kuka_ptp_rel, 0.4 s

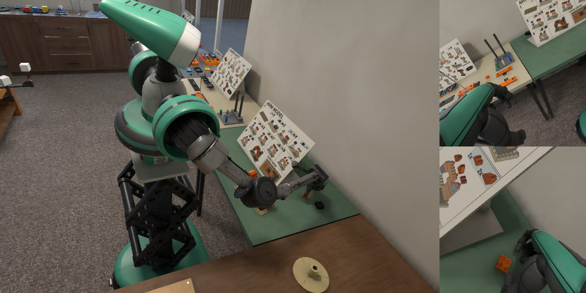R joints 45 33 -41 59 62 -49 -23, 617 -260 40, -1 0 -100, 88 47 -1, 26, tips 16 18 107, 16 76 108, 6 43 74, -10 40 66, -21 39 60. L joints 13 134 -97 121 55 41 36, 114 503 143, 3 -17 -98, -100 2 -3, 50, tips 15 -14 124, 24 -79 125, 7 -79 125, -10 -40 66, -21 -39 59. Torso joints 340. Base. Camera -194 -785 884, 40 69 -60, 90 -42 11

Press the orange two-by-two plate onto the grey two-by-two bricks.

R: PTP_REL {A1 0.47, A2 -1.42, A3 -0.11, A4 -2.60, A5 0.16, A6 0.90, A7 -1.40}
R: GRIP(26.7)
L: PTP_REL {A1 -0.02, A2 -0.03, A3 0.05, A4 -0.04, A5 -0.01, A6 -0.02, A7 0.05}
L: GRIP(50.2)
